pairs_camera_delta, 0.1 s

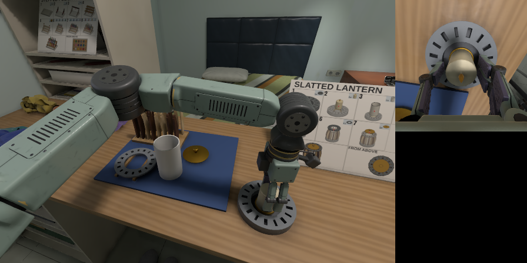R 194 169 490, 2 83 56, -8 56 -82, 64. Base. Camera 1265, -2 -82 -57

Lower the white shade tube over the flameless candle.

position x=-1 y=-21 z=-14 grip=+40 | base forward=+0 left=+0 turn_left=+0.0
